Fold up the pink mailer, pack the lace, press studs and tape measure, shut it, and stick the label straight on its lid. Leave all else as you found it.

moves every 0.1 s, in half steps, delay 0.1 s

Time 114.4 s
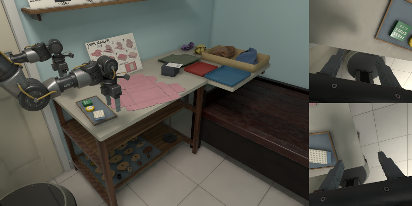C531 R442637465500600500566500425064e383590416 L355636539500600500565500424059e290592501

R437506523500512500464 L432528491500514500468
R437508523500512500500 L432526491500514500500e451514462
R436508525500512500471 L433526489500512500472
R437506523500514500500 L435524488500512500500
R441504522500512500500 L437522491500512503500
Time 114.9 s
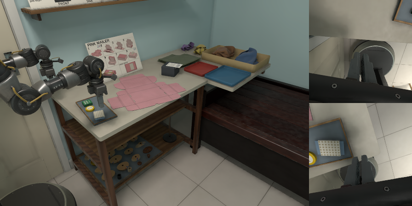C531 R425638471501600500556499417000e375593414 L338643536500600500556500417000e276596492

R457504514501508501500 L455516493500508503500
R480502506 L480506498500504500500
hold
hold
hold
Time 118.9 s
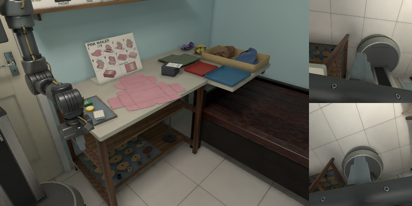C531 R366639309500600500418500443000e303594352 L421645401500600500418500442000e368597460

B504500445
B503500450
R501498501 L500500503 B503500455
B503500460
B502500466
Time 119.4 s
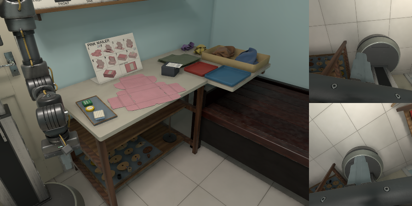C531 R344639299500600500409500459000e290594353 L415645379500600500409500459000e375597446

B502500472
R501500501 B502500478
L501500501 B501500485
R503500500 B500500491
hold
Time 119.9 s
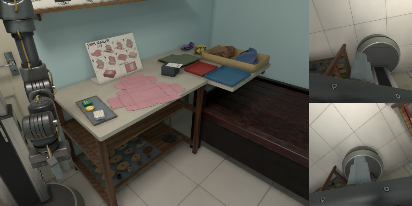C531 R333639296500600500405500468000e283594355 L412645369500600500406500467000e377597439

hold
hold
hold
B503500503
B507500507
B512500512
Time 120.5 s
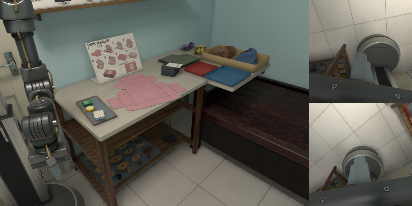C531 R334639296500600500405500468000e284594354 L412645369500600500406500467000e378597438

B516500517
B520500523
B524501527
R501500501 L501500501 B529501532
R503500500 B533501534
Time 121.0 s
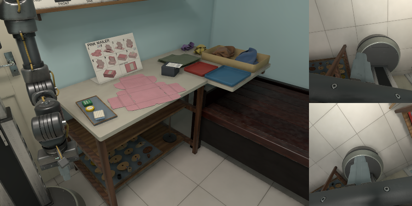C531 R347639290500600500408500461000e293594345 L420645368500600500408500461000e382597435

B537501538
B541502543
B544502547
B548502549
R501500501 L501500501 B551503552
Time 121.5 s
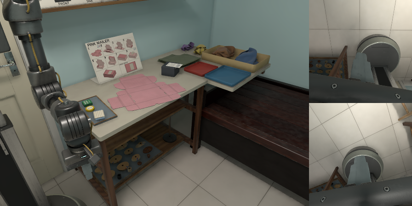C531 R379639280500600500415500448000e318593326 L440645368500600500415500447000e391597429

B555503557
B557503558
B561503561
L501502501 B563504565
R503500503 B566504568
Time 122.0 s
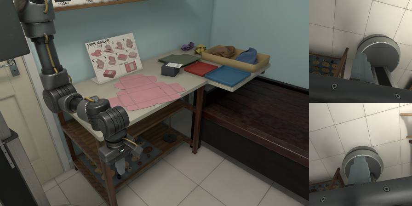C531 R432639274500600500429500429000e367593303 L470645374500600500430500429000e411597421

B568505570
B569505571
B572505574
B573505574
B574506576
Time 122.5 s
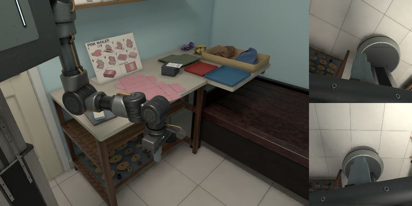C531 R486639281500600500448500414000e410593294 L499645388500600500449500414000e428597419

B576506578
B577506577
B576506577
B577506579
R499498501 B577506578
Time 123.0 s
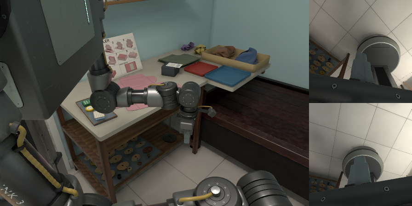C531 R553639311500600500479500402000e483593300 L530645416500600500479500402000e456597423

B576506576
B576506577
B575506577
B574506576
B572506573
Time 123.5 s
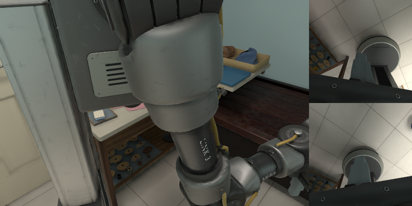C531 R598639350500600500505500400000e528593318 L549645445500600500506500400000e473597431

B571505571
B568505569
B566505568
B564505565
B563504561
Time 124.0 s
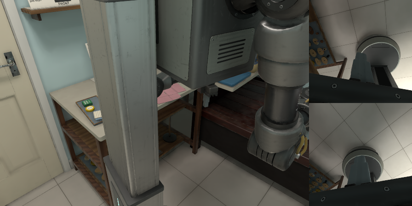C531 R634639407500600500535500406000e581593359 L559645483500600500535500406000e492597448

B559504557
B556504555
B554503553
B550503547
B547503545
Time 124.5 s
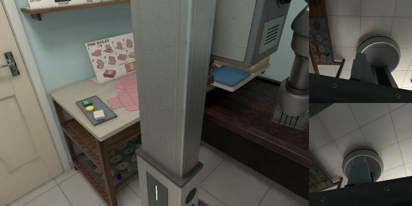C531 R649639450500600500553500415000e603593388 L560645510500600500553500415000e500597460

B544502541
R500500497 B539502535
B535501533
L500498497 B531501528
B528501524
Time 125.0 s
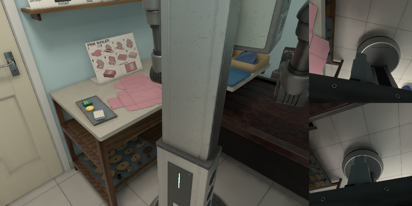C531 R654639490500600500567500426000e620593423 L555646533500600500568500426000e506597474

B524501520
B519500515
R500498497 B515500512
L500498497 B510500509
L500498497 B506500507
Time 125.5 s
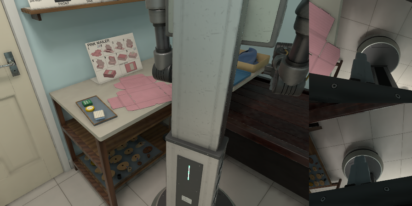C531 R654639506500600500572500431000e625594434 L553646542500600500572500431000e507597479

hold
hold
B500500500
B501500503
B502500510
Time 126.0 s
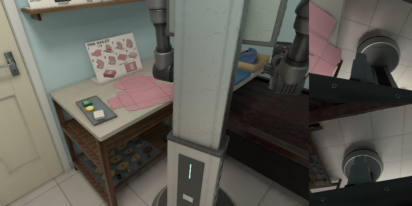C531 R655639508500600500573500431000e626594436 L553645543500600500573500432000e508597481

B504500519
B506500527
R497500503 B508500535
B510500543
L497500500 B511501550
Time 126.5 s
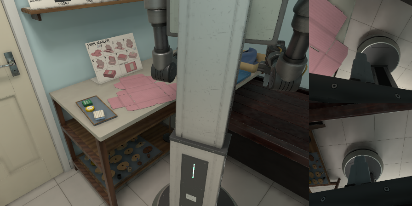C531 R649639518500600500578500437000e626594445 L545645545500600500578500438000e505597479

B513501557
B514501563
R499500501 B515501567
B517501573
B518501577
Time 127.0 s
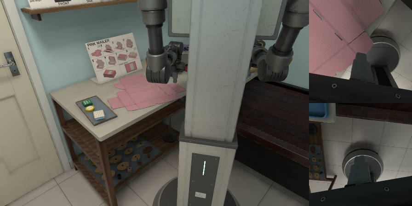C531 R630639545500600500590500456000e624593468 L523645548500600500590500456000e498597475

R499500501 B518501579
B518501581
R499498499 L499500499 B518502584
B518502583
B519502583
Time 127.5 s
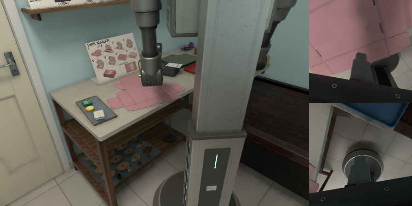C531 R596639573500600500599500484000e613593497 L493645544500600500599500485000e491597467

B518502579
B517502576
B516502573
B515502569
B514501562
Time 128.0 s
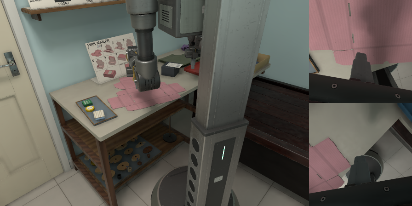C531 R555639589500600500599500514000e594593522 L465645531500600500599500515000e486597457

B513501558
B511501551
R503500500 B509501544
L503498500 B507501536
B505501528
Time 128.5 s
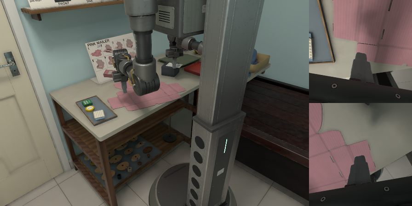C531 R526639593500600500594500534000e577593535 L449645518500600500594500535000e485597449

B504501520
B502501511
R501500501 L500500503
hold
hold
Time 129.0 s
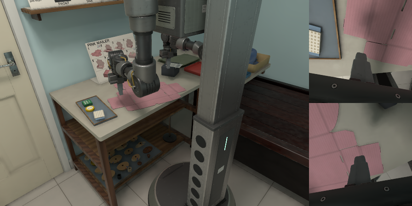C531 R518639593500600500592500539000e572593538 L445645514500600500592500540000e485597448

hold
R500500500
hold
hold
hold
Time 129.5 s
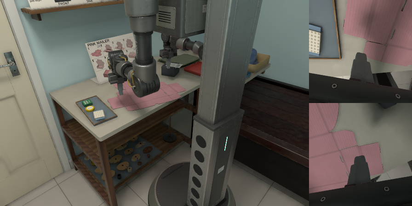C531 R518639593500600500592500540000e572594538 L445645514500600500592500540000e485597447

B500500500
L500508500
L500524500500498500500e501500501
L503536500e502500504
L506534500500496500500e502500504
L504520501
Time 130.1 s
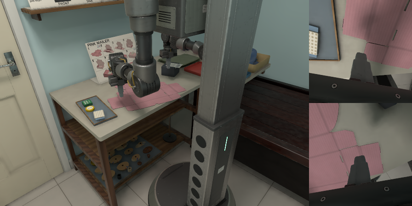C531 R518639593500600500592500540000e572594538 L445651514500600500591500541000e485597448

hold
hold
hold
R497532509500498500500 L501518499
R496566516500494500500 L500536497
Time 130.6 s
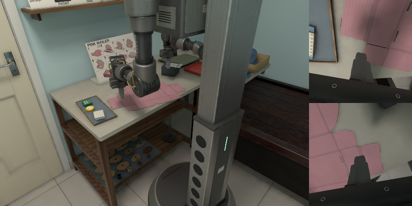C531 R517639593500600500592500540000e572594538 L446652514500600500591500542000e485597448

R496592513 L500548497
R496600507 L500548500
R497590500 L500542500
R500572497 L501534501503502500500
R500550497 L501530501
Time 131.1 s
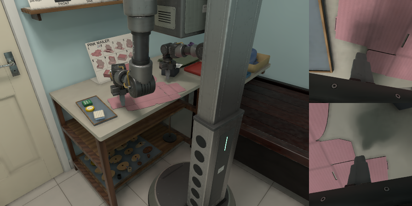C531 R517663595500600500591500542000e569593539 L446664514500600500591500542000e480597446

R501534499 L501530501
R500520500 L500522500
R500512500 L499514499
R499504501
hold
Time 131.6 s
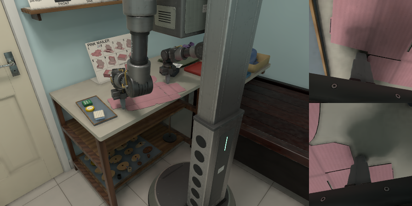C531 R517670595500600500591500542000e567592540 L446670514500600501591500541000e478597446

hold
R498500493 L502500504
R498498487 L506498508
R497498492500498500500 L507498507500496500500
R494498503500496500500 L510498498500494500500
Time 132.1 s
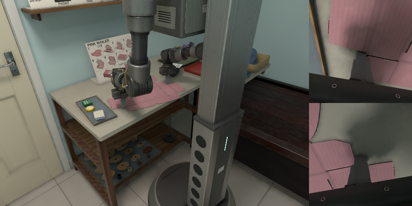C531 R516670593500600500591500542000e568592539 L447670515500600501591500542000e478597446

R489500512500492500500 L514498491500492500500
R485500516500488500500 L521500487500488500500
R482500519500486500500 L525500485500486500500
R479500519500484500500 L528500485500486500500
R479500519500484500500 L528500485500484500500
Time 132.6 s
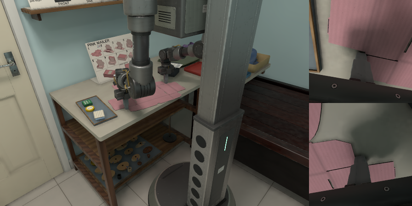C531 R513670597500600500586500550000e565591543 L452669512500600500586500550000e480597443

R478500518500484500500 L528502488500484500500
R479500516500484500500 L527500489500486500500
R482500513500486500500 L522500491500486500500
R486500509500490500500 L517500494500490500500
R490500507500494500500 L511498497500494500500
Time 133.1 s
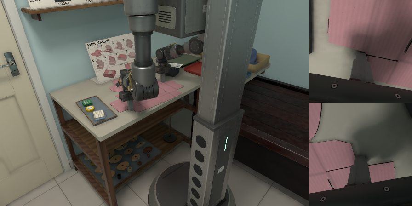C531 R508670601500600500579500562000e560587550 L458670509500600500579500562000e484597438

R495498509 L505496494
R499492510499498501521 L500492492500498500521
R507480510 L493480490
R513468504501500501540 L487470496501500499540
R524472484500498503538 L478474515500504497534
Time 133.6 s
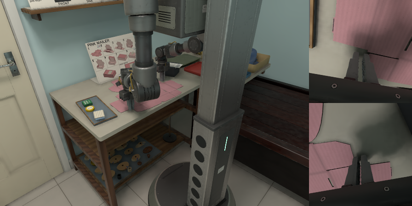C531 R508666604500600500577500564019e560587551 L458666507500600501578499563024e486597436

R533482465497496503540 L467482535501506496540
R538490456497494503531 L459488547503506497500
R541492453497494503538 L455490548503506497533
R544494453496494504500 L453490547503506497500
R542496455496494504513 L455494542504504496512
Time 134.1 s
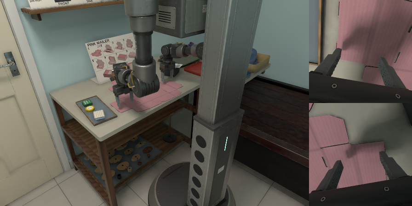C531 R517662594497600498574504567084e569592540 L448662517503600502581496559084e484597447

R536510473 L461506527503502497500
R531524491497498500500 L469520509501502499500
R518530501 L482530502
R507530501 L494530500
R500522500 L500522500
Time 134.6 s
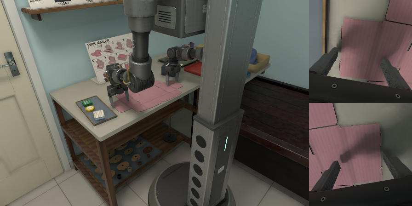C531 R524667590495600496573506569089e574595533 L441667522505600504582493557090e479596456

R500514500 L501514499
hold
hold
R498506496500502500500 L504502504500502500500
R498506493 L507504510
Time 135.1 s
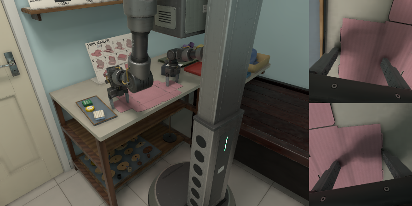C531 R524669590496600496573506569089e574595534 L441669522505600504582494557090e477596456

R500506492499502501500 L507504510
L506502508
R498502493500502503500 L504500504504500501500
R498500493504502507500 L504496504510500504500
R498496493510502512500 L504494501516500509500
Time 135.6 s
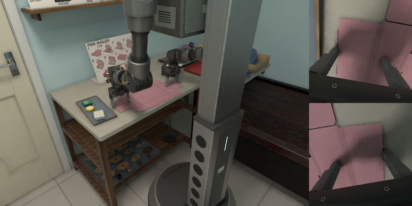C531 R524669589495600499573504568090e575595533 L442669523503600504582495557090e477596455

R496494493516502518500 L504490501522500515500
R496488493522502521500 L506486503525500518500
R494482495522502521500 L506482505525498518500
R491478495515508517500 L506478508520492511500
R487474496506514511500 L507476510513486504500
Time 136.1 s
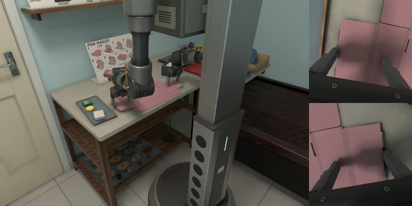C531 R524666589481597515574504567090e584597524 L442666523489597522581496558090e479597443

R484468496500516508500 L506472514507484498500
R484466496497514506500 L509470514504488496500
R486466492 L512466514504492496500
R484466488 L516468512
R481466485 L519466515501500499500
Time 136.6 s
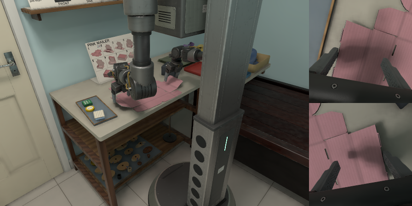C531 R522658588479596519581507558090e585597520 L443658525487596525574493566090e482597441

R480464484 L520466516
R474462481 L525462520
R470462477 L528460526
R464462474 L535460530
R461464471 L539462531
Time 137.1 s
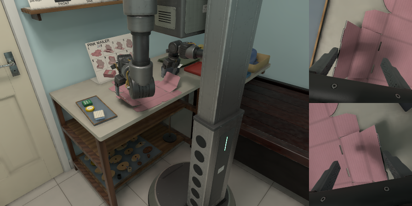C531 R516648584479596519581507559090e585597521 L449648530487596525575493566090e481597442

R458468469 L542466534
R464476471 L538474530
R488492492 L512492508
R519506515497500500500 L480510484
R545524537496498499500 L454526462497502497500
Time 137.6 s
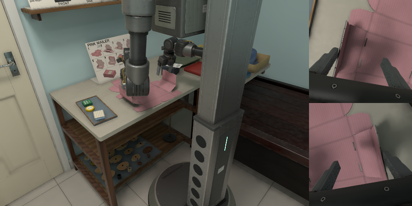C531 R510643579479596518581507559090e585597525 L455642535487596525575493566090e476597445

R561536546494496495500 L439536448493504496500
R564540546491496492500 L438538447490506493500
R555534544488494489500 L445532456487506490500
R531518532485494486500 L464516480483506486500
R501504520484494485476 L480502506481504488476
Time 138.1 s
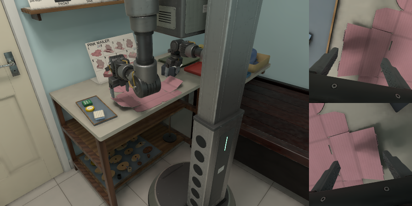C531 R524651590484598510579507561089e579597522 L441651523494598518577493563090e486597447

R477506525487496485500 L478506529483504492500
R461516535493500487460 L472518545486502498460
R455522540497500489470 L468524552487500499465
R455526540497500489460 L469528550487500499460
R457536537498500490500 L472536550492500500470
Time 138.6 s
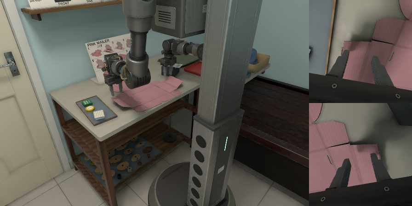C531 R516655598496600501578503563035e570593537 L435655533500600504578498562040e475594462

R459548535500500494472 L475546550494500500468
R465554528500500497500 L479552543
R471550522 L487550534
R483530512 L495532517
hold
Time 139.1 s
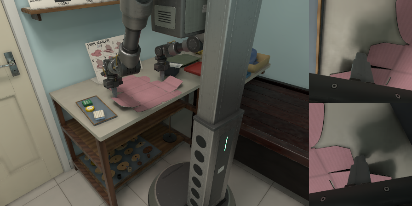C531 R507667606501600500578500563000e558585553 L429667544500600500578500562000e464587478

hold
hold
L500500500
R499502501
R500506500 L500506500
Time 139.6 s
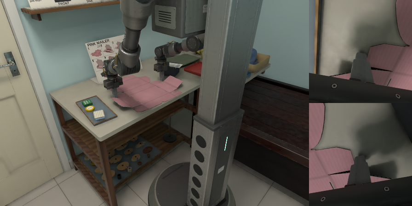C531 R506667606500600500578500563000e557584553 L429667544500600500578500562000e463587479

R501512496 L501512499
R503514494 L503514497
R500512497 L503512500
R497508497 L504508501
R494508495 L506506505
